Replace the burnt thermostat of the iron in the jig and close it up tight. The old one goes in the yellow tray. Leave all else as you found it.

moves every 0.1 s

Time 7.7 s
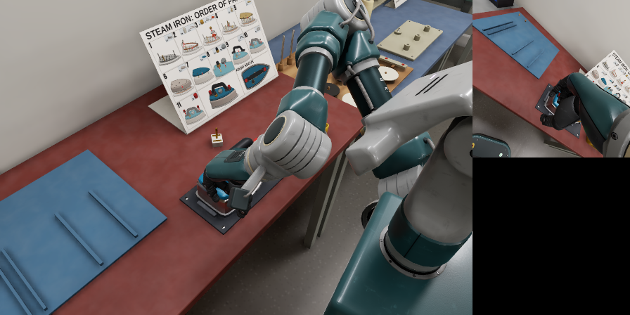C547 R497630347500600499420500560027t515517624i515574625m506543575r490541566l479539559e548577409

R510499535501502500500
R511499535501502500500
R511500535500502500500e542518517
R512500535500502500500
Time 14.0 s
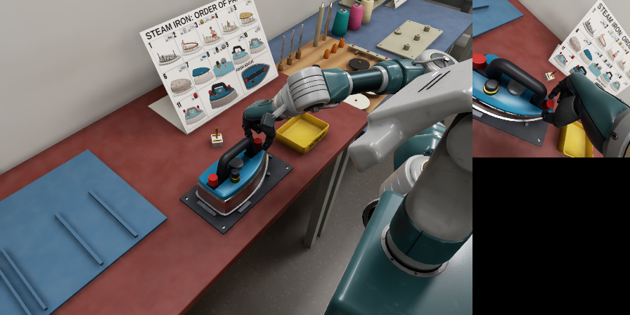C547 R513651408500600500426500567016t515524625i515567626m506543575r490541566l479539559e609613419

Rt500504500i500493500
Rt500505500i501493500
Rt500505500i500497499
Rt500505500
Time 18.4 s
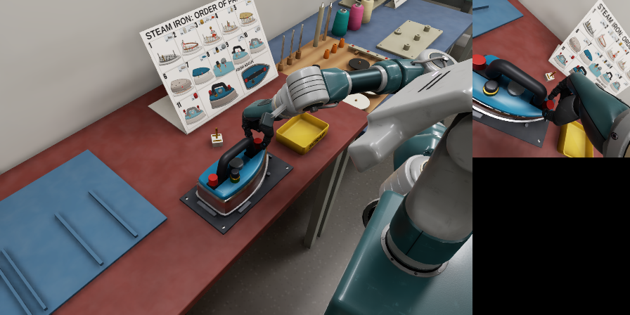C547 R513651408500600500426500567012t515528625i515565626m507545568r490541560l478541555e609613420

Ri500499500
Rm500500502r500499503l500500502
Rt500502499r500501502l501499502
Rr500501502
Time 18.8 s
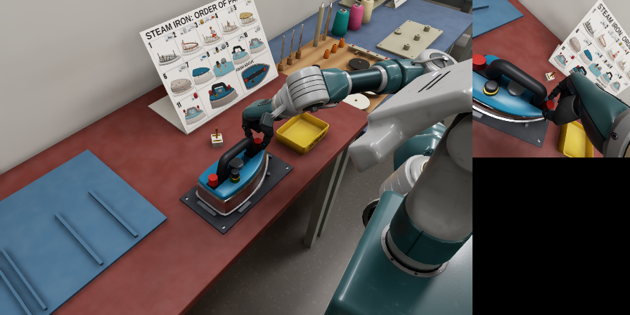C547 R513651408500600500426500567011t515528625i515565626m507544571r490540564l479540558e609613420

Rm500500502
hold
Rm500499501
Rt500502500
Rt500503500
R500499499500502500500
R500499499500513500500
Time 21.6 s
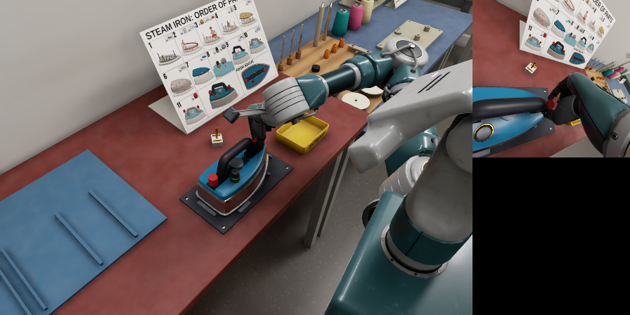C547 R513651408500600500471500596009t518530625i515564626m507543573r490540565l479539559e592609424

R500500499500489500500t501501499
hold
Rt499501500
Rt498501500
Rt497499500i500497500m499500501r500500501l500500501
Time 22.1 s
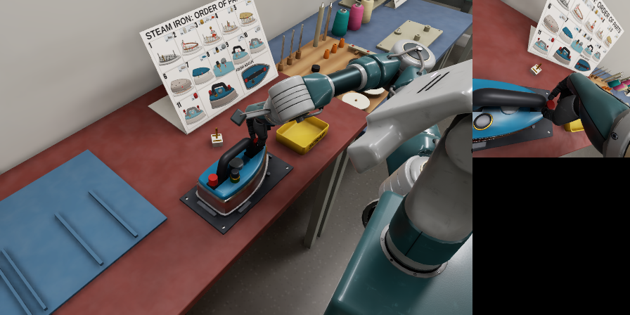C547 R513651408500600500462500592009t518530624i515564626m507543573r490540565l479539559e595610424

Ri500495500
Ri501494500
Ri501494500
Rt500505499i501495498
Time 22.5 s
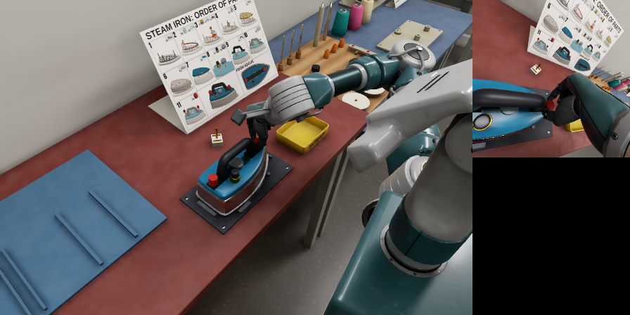C547 R513651408500600500462500592008t516528624i516560626m506543574r490540566l479539560e595610424

Rt500511498i501490496m500500497r500500497l500500498
Rt501515496i502486494
Rm500500497r500500497l501500497
Rt501514496m500500497r500500497
Rm500500497r500500497l501500498
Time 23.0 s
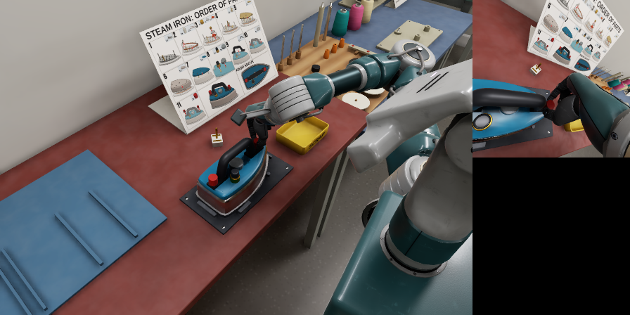C547 R513651408500600500462500592006t516530624i516559625m506544570r490540562l480539556e595610424

Rm500500497r500500497l500500498
hold
Rt501514496m500500497r500500497l500500498
hold
Rm500500497r500501498l500501498
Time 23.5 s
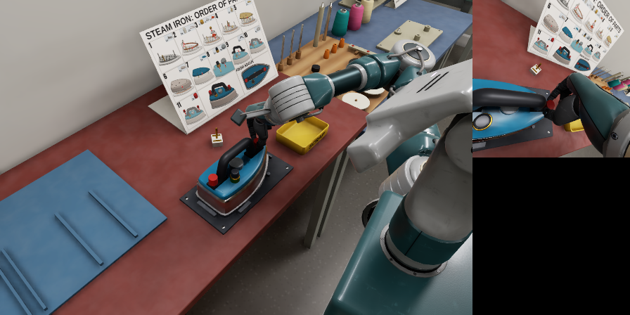C547 R513651408500600500462500592006t516530624i516560625m506544565r491540558l479540553e595610424

hold
Rm500501498r499501499l500501499
hold
hold
Rm500500499r500501499l500501499
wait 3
R500499498500497500500
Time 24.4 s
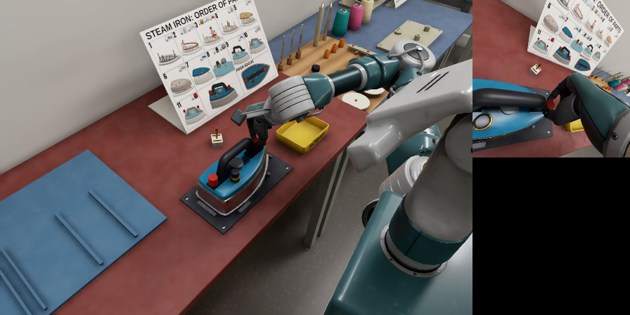C547 R513651408500600500461500592007t516530624i516560625m506545563r490542556l478542551e595610424

R500499498500491500500
R500499498500487501500
R500499498500486501500
R500499498500486500500
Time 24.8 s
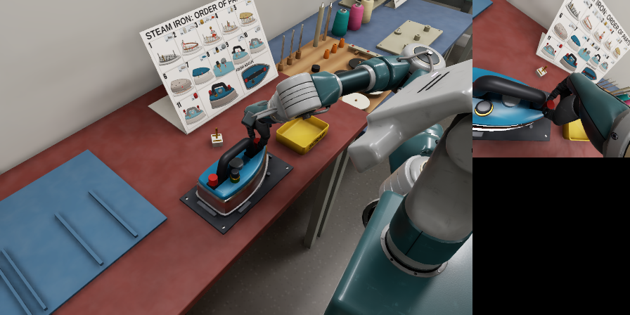C547 R513651408500600500445500583007t516531624i516560625m506545563r490542556l478542551e601611422

R500499498500486500500
R500499499500486500500
R500499499500486500500
R500499499500486500500
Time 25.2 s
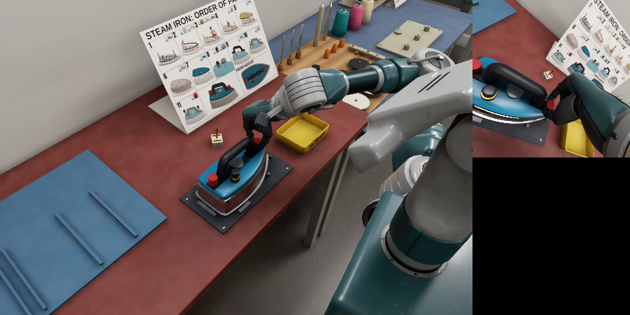C547 R513651408501600500429501570007t516530624i516560625m506545563r490542556l478542551e607613421

R500499499500486500500
R500499499500486501500
R500499499500486501500
R501499499500486500500
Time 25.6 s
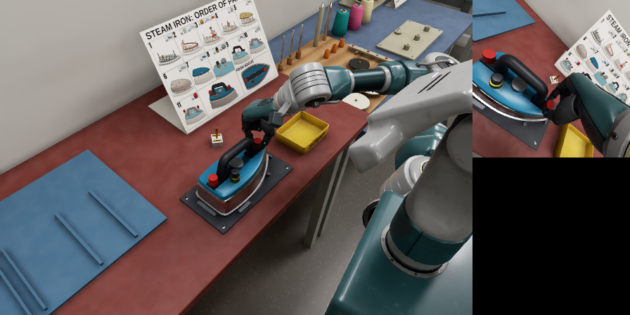C547 R513651408500600500415500553007t517530624i516559625m506545563r490542556l478542551e612615418

R500499499500486500500
R500499499500486500500t498514496i502486495r500501500
R501499499500490500500
R500499499500495500500
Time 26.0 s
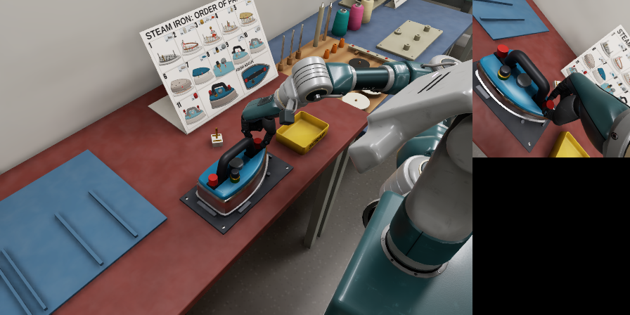C547 R513651408501600500407501538007t517530624i516559625m506545563r490543556l478542551e615615417

R500499499
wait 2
Rt499507498i501493498
Rt501500500i500499500
Rt500499500i500501500
Rt500499500i500501500
hold
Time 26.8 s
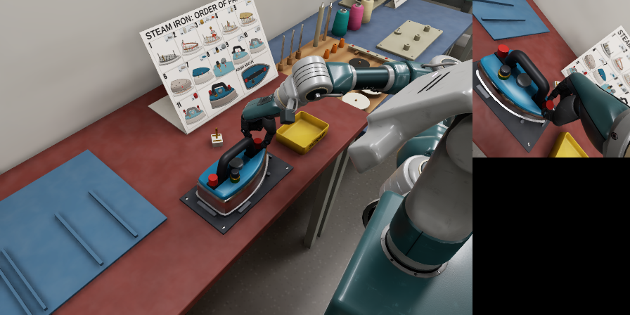C547 R513651408500600500407501538010t517528625i516561625m506545563r490543556l478542551e615616417

R500500498t499500500
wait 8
R501499499500506500500
R501499499500517500500
R500500498500524500500
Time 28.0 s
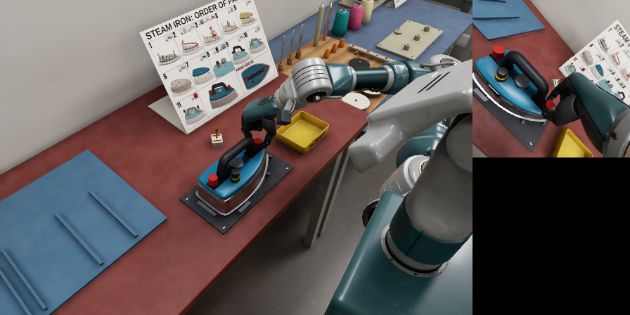C547 R513651408501600499412501548010t516528625i516562626m506545563r490543556l478542551e614615418

R500500499501527500500t500501500
R501499499501527500500i500500499
R501499499500527500500
R500499499500521500500
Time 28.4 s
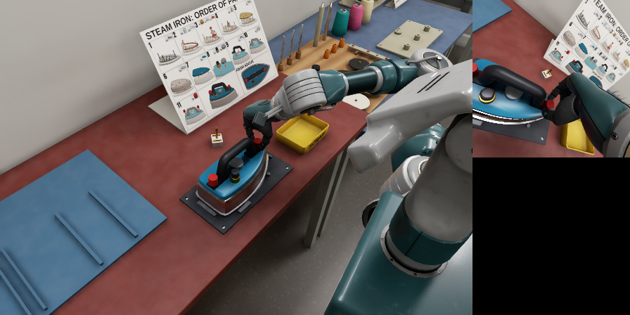C547 R513651408500600499438501579010t516528625i516562625m506545563r490543556l478542551e605613421

R500499498500511499500
hold
R501500498501500500500i499498500
hold
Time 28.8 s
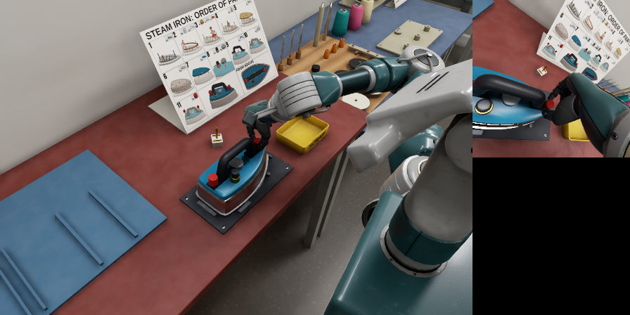C547 R513651408500600500446500584010t516529625i515563625m506545563r490543556l478542551e601613422

hold
R500499499
Ri500497499
hold
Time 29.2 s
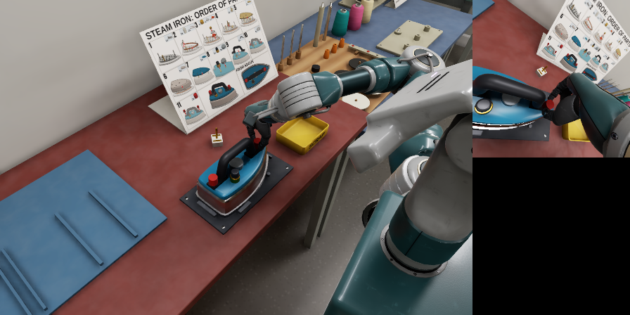C547 R513651408500600500446500584010t516529625i515562625m506545563r490543556l478542551e601613422

hold
Rt499506500i500501500m500499512r500498510l500497508
hold
Rt499502499
Rt500506498i501494499m500501501r500500501
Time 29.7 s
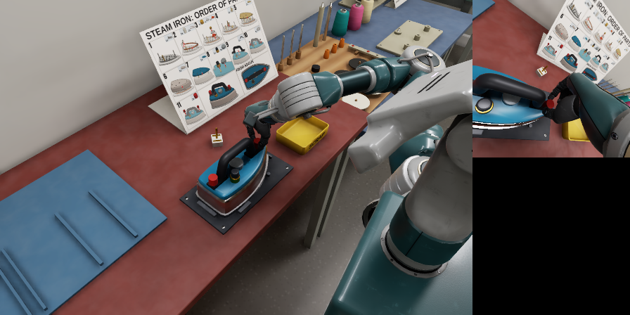C547 R513651408500600500446500584008t516531625i515564625m506543574r490541566l478539559e601613422

Rt500511496i501488497m500500497r500500497l501501498
Rt500514496i502486496
Rm500500497r500500497l501501497
Rt500515496i502487496m500500497r500500497l500500498
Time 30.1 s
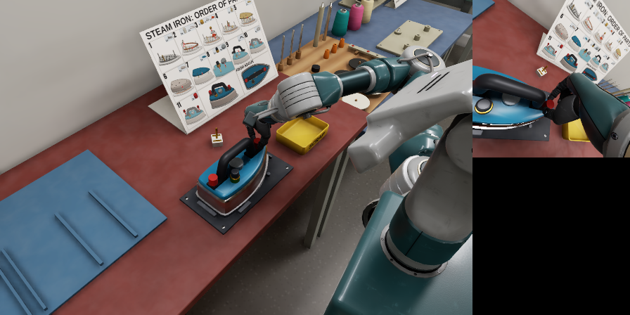C547 R513651408500600500446500584006t516531624i516561625m506544571r490541563l479540557e601613422

Rm500500497l500500498
Rm500500497r500500497l500500498
hold
Rm500500497r500501497l500501498
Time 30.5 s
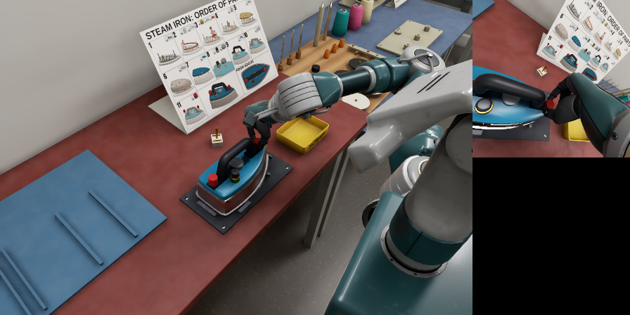C547 R513651408500600500446500584006t516532625i515561625m507544567r490541559l479540554e601613422

hold
Rm500500497r500501498l500501498
hold
hold
Rm500501499r499501499l500501499
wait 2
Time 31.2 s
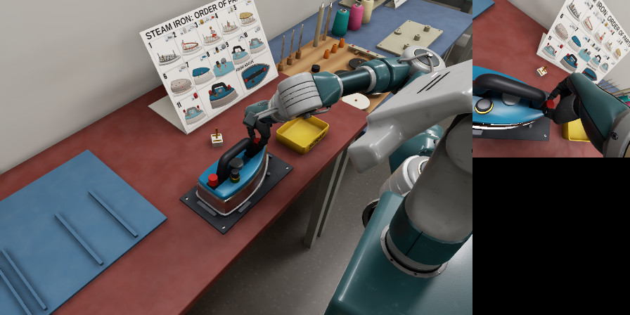C547 R513651408500600500446500584006t516532625i515561625m507545563r490542556l478542551e601613422

hold
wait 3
R500500499500494500500
R500500499500483500500
R501500498500475500500
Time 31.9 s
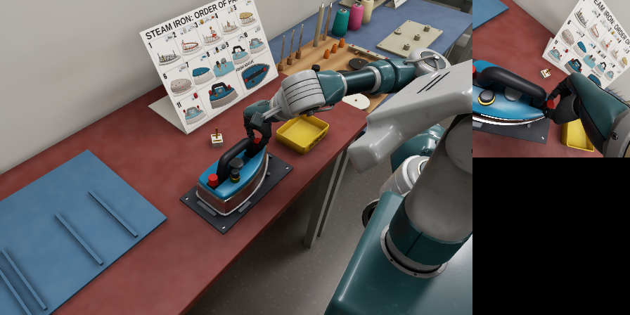C547 R513651408500600500433500574006t516532625i515561625m507545563r490542556l478542551e605614421

R501500498500473500500
R501500499500472500500
R500499499500472500500
R500499499500479500500
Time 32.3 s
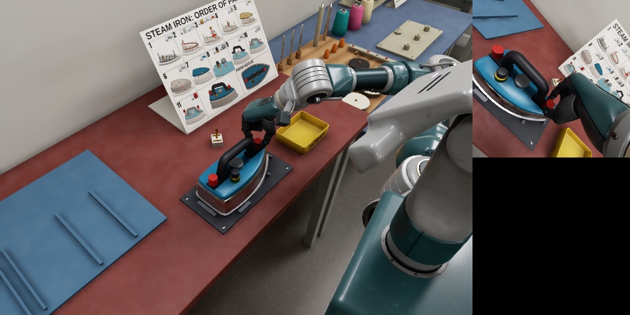C547 R513651408501600500409501542006t516532625i515561625m507545563r490542556l478542551e614616418

R500499499500490500500
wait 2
Rt500509497i501492497
Rt500503499i500497499
Rt500499500i500501500
Rt500499500i500501500
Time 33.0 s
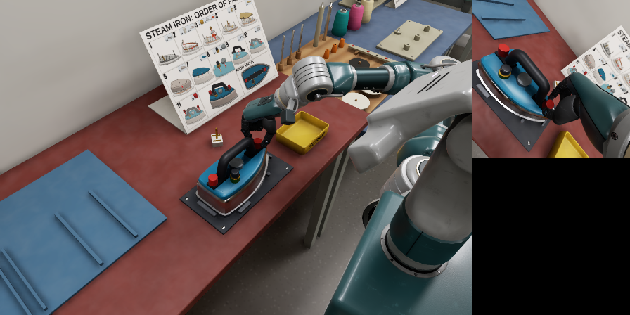C547 R513651408501600500407501538009t516530625i515563625m507545563r490542556l478542551e615616417

Rt500499500i500502500
hold
hold
Ri500499500
Ri500499500
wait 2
R500500498500505500500
R501500498500514500500
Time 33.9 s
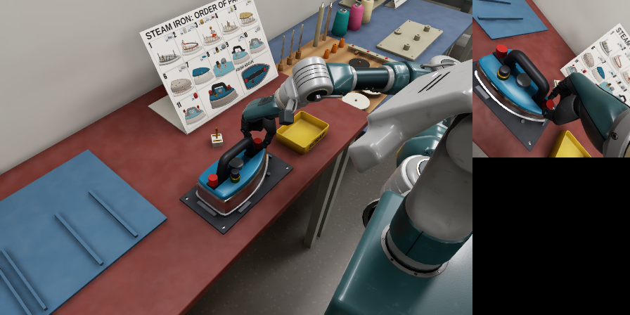C547 R513651408501600500410501543010t516529625i515563625m507545563r490542556l478542551e615616417

R501500499500521500500
R500499499501524500500
R500499499501524500500
R500499499500523500500
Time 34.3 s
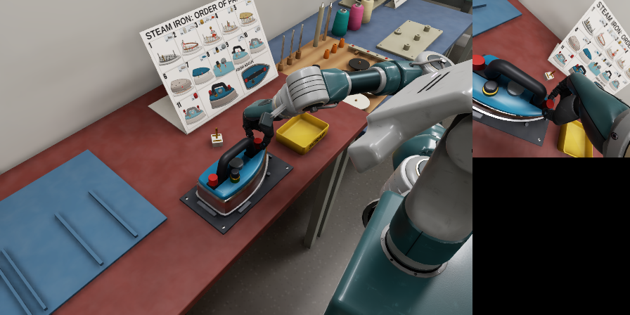C547 R513651408500600500430500571010t516529625i515563625m507545563r490542556l478542551e608615420

R500499499500523499500
R500500498500523499500
R500500498500523500500
R501499499501518500500
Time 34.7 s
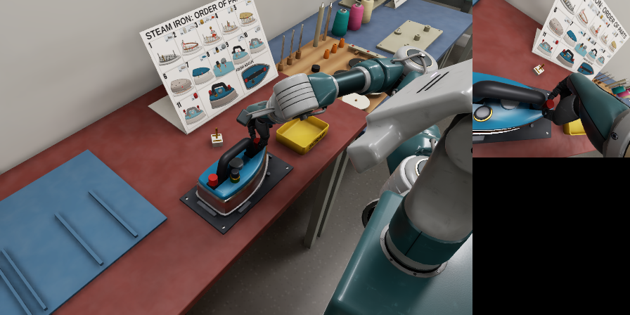C547 R513651408500600499457501590010t516529625i515564625m507545563r490542556l478542551e598613423

R501499499501509499500
hold
hold
hold
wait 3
